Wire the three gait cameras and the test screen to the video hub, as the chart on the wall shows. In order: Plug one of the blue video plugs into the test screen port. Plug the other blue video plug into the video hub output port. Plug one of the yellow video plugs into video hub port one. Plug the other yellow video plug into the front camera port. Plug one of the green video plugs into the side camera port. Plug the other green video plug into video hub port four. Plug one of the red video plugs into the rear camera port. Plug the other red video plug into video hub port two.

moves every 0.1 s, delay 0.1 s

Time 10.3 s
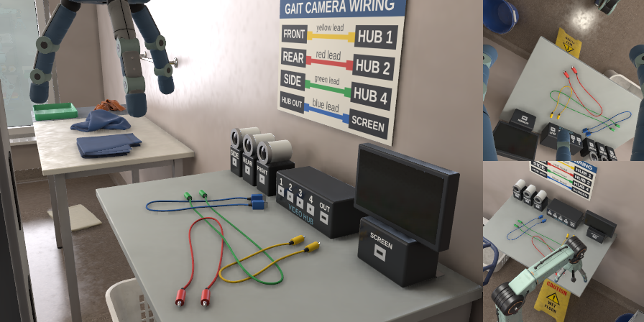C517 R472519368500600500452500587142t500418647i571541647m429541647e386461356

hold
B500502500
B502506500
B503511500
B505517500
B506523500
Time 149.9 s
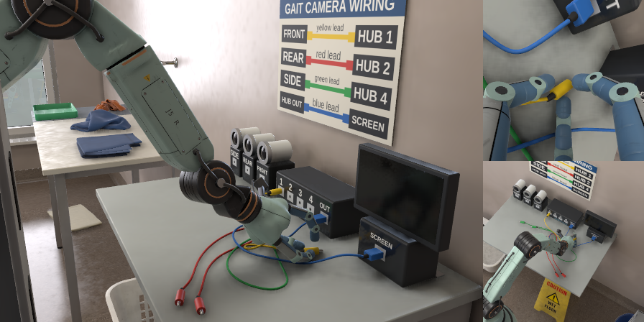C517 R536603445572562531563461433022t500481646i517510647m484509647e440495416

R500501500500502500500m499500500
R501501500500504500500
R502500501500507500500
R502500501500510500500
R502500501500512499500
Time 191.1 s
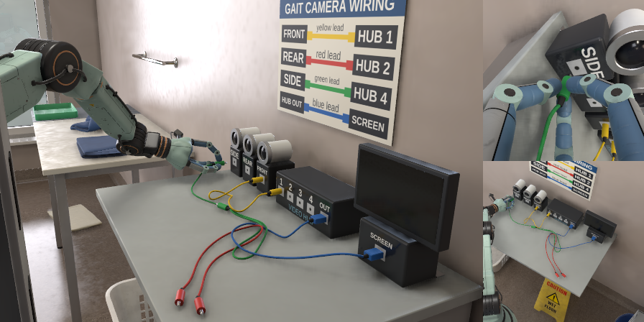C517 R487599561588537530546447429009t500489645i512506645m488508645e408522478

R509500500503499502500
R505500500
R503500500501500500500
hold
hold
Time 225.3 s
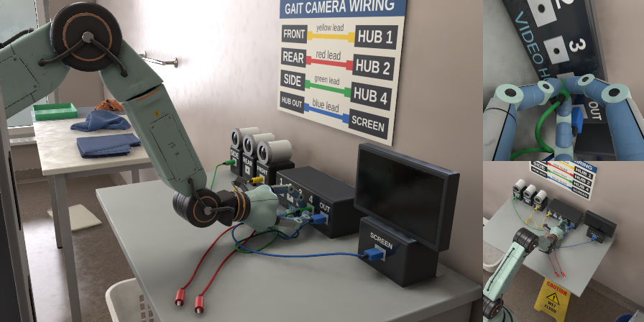C517 R537598475584525548552437443007t500490645i510504645m489507645e445507430

hold
R499500500
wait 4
Rt500517490i476488483m524485483
Rt500506496i488495493m512492492
Rt500494500i502503500m499500499
Rt500490502i508506502m493503501
Rt500490502i508507502m493503501
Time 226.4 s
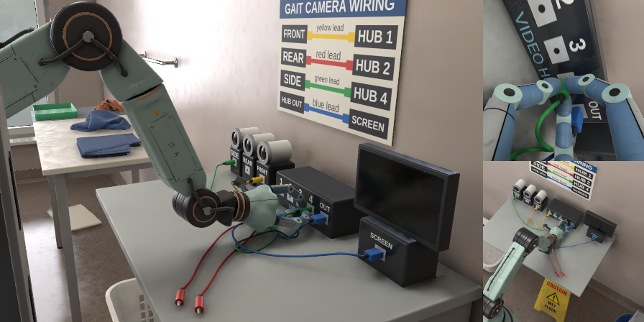C517 R536598475584525548552437443012t500486645i512505645m487508646e444506430

Ri507506501m493503501
Rt500498500i503502500m495502501
Ri501500500
Ri499499500
hold
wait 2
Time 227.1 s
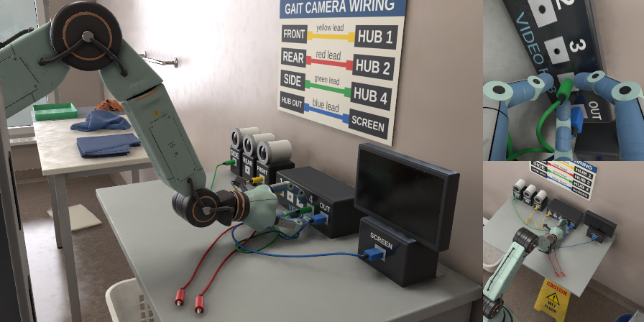C517 R536598475584525548552437443027t500479646i518510646m481511647e444506430

R500498500
R499496500m499500500
R497491501
R495486501500500501500
R492480500499500503500m501500500
R489477498498500505500m502500500
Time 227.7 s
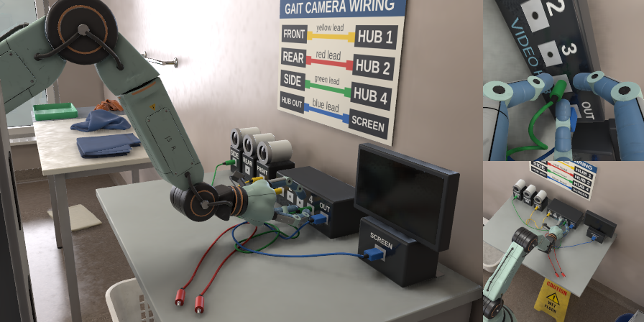C517 R535594475584526548553437443027t500479646i518510646m480511647e441501429

R488479496497501505500
R489486494497503505500
R492493492498505504500
R493496489499507503500
R495496486500510503500
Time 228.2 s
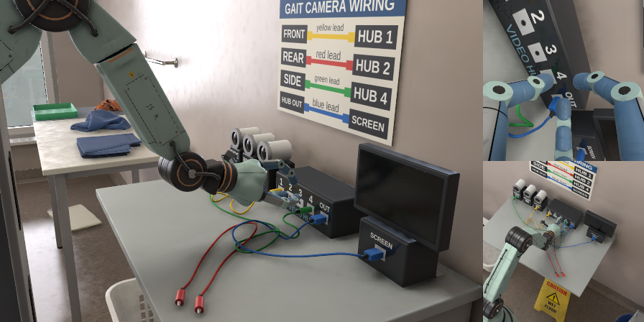C517 R529586472584535543555439442026t500479646i518510646m482511647e433491427

R497495484501512503500
R498496482502514502500
R498496481502515502500
R498496480502516502500
R498497480502517501500
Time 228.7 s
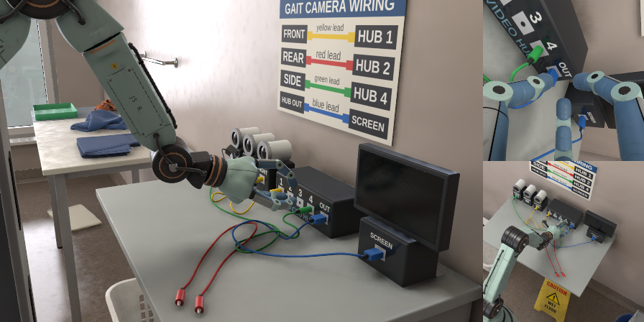C517 R528584461590538523542443429026t500479646i518510646m482511647e428487427

R498498479503518501500
R498498479503519501500
R497497479503520501500
R497498479503519502500
R496498480504518501500
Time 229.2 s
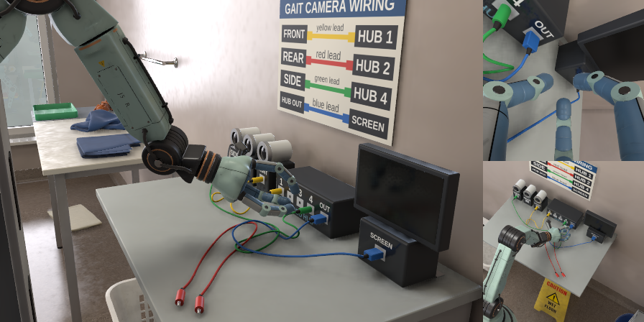C517 R527582449592540494517449416026t500479646i518510646m482511647e426486429

R495498481504518501500
R494498483503517502500
R492499484503516502500
R490501486503515502500
R487501487503514502500
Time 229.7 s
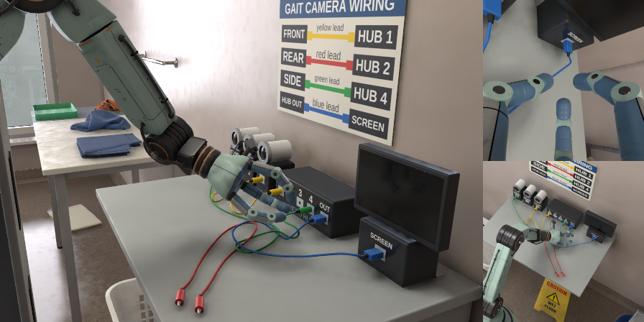C517 R523582439584544469491455411026t500479646i518510646m482511647e424485431

R485501487503513502500
R483501485503514502500
R482502484503514502500
R480502484503515502500
R479503483503515502500
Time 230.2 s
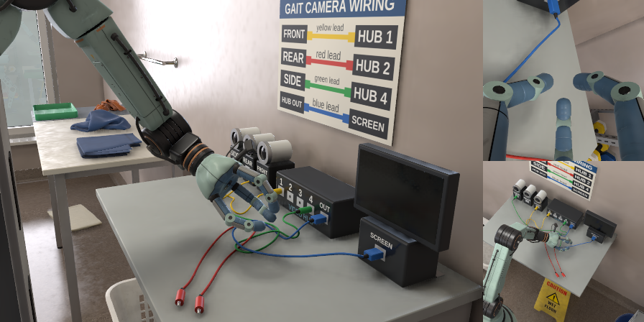C517 R514583430573549452470460414026t500479646i518510646m482511647e422484431

R478504483502515502500
R477504482502515502500
R478503482503515501500
R478503482503515501500
R477504484503515502500
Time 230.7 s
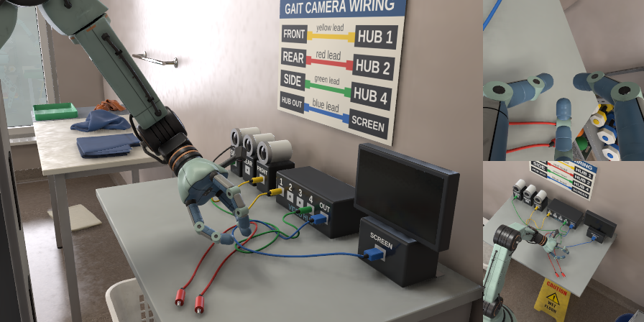C517 R501585420556554437448463423026t500479646i518510646m482511647e421483430

R478506486502515502500
R480507487502515501500
R481508487503515501500
R482508488503515501500
R484508489503515501500
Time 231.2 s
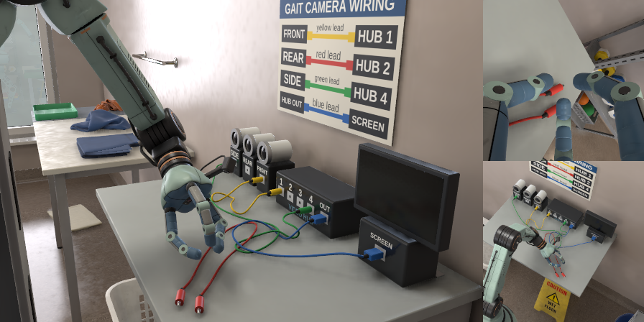C517 R489588412536559427430465438026t500479646i518510646m482511647e422483429

R487508491504514501500
R489510494504514501500
R490514495504514500500
R493518496503513500500
R496519497503510500500
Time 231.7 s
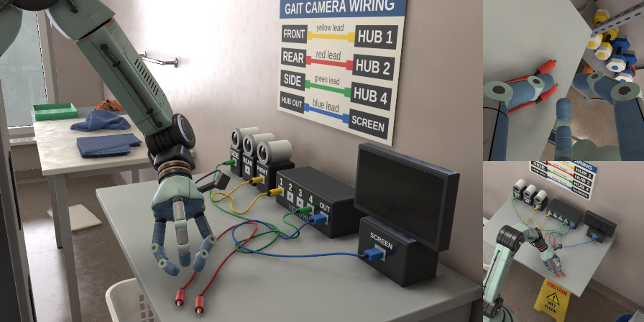C517 R482595408516564425416469456026t500479646i518510646m482511647e426487429

R498517498503507500500
R499511499502505499500
R500506499
R500502500501501500500
hold
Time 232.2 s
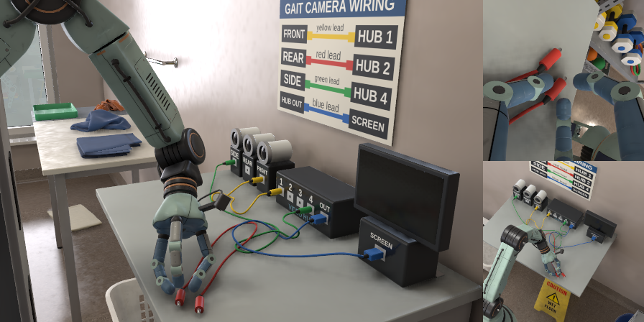C517 R481601407508566426412470464026t500479646i518510646m482511647e430490430

hold
R500502500498500502500m501499500
R499505500497500504500t500505498i494497497m507496497
R499507500497500504500t500501500i499500500m501499500
R500506500497500504500t500506498i492496497m508495497
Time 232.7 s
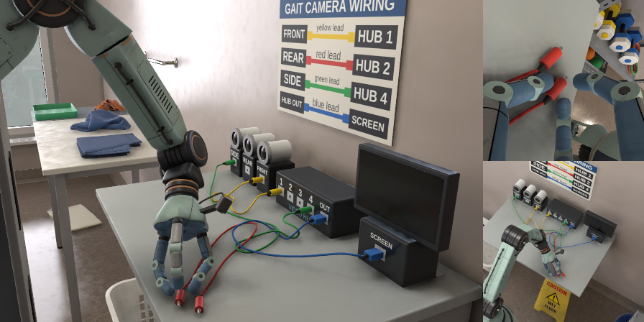C517 R481603407506565424413466465020t500481645i516509645m485509645e432492431

R500504499t500498501i502501501m498501501
R500501500499500501500t500504499i495497498m506497498
R500500500t500498502i504502502m496502502
hold
Rm495502502
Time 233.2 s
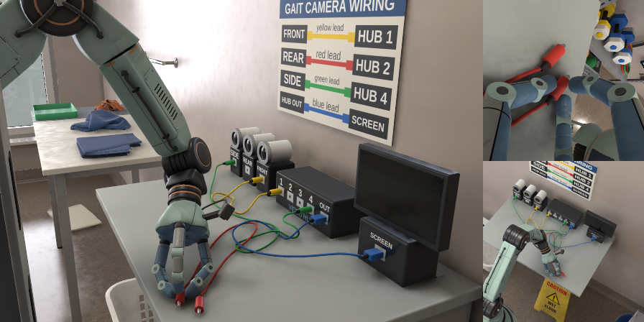C517 R481604407503563422414463466017t500483646i514508645m487508646e433494432

Rt500498501
Rt500497500m499501500
Rm499501500
hold
Rt500498501m499500500
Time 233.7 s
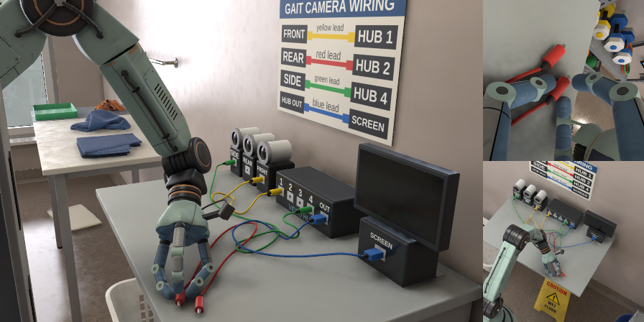C517 R481604407504563422414463466022t500481646i517510646m484510646e433494432

Rt500502501i496498500m504497500
Rt500503501
Rt500504500i496498500
Rt500503499i497498499m503498499
Rt500503499i496498498m504497498
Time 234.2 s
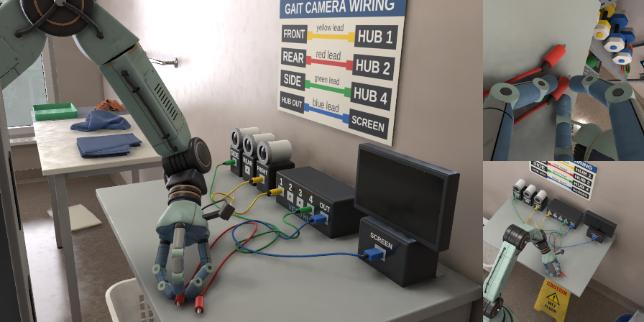C517 R481604407504563422414463466015t500484647i513508646m487508647e433494432

Ri497498498
Rt500503499i497498499m504497498
hold
hold
R500499500
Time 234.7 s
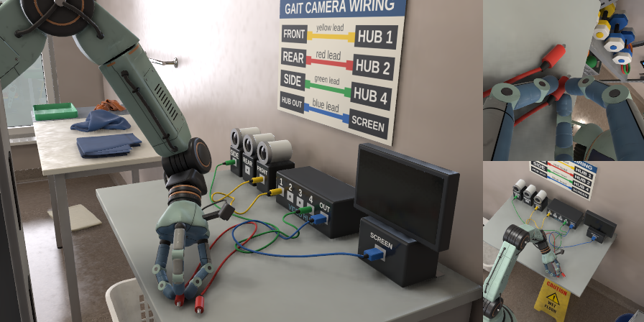C517 R481604407504563422414463466011t500485646i509505645m488508646e433494432

R499497500
R498497500
R497498499500499499500
R496499498499498498500
R494499497499496496500
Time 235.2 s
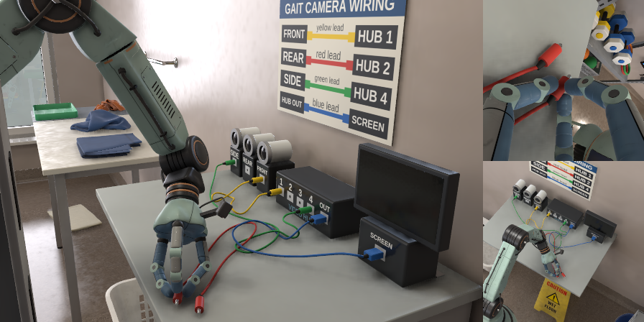C517 R479603406506562422414464465010t500485646i509505645m488508646e432492432

R491499497499494493500
R489499496498493490500
R488500495497491488500
R488500494497490487500m503496498
R488500494497489486500
